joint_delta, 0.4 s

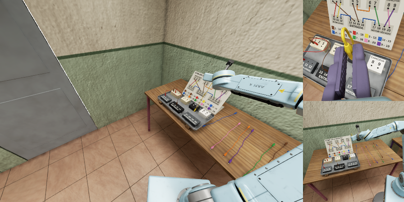R joints 76 40 93 111 82 -59 106, 615 -178 443, 85 -36 -38, -39 -92 0, 9. Torso joints 583. Base. Camera 25 190 740, 76 5 -65, 6 -100 0

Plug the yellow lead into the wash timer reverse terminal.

R500500500500500500500491 B500500500
